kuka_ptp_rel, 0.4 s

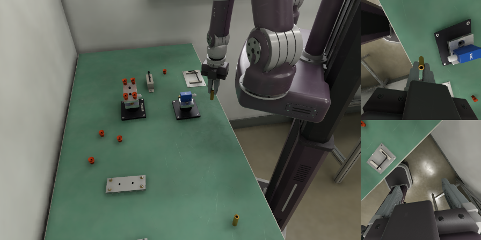R joints 43 22 16 110 0 32 -43, 322 -434 1066, 0 0 -100, 0 -100 0, 94. L joints -52 26 46 101 3 6 138, 241 -46 918, 0 0 -100, 100 -3 0, 12. Torso joints 827. Base. Camera 74 808 1554, 25 -69 -68, -94 -34 -1

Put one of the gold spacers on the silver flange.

R: PTP_REL {A1 0.05, A2 -0.02, A3 0.01, A4 0.02, A5 0.03, A6 -0.02, A7 -0.07}
L: PTP_REL {A1 5.54, A2 2.43, A3 -5.26, A4 -5.32, A5 -1.58, A6 8.00, A7 9.75}
L: GRIP(0.0)
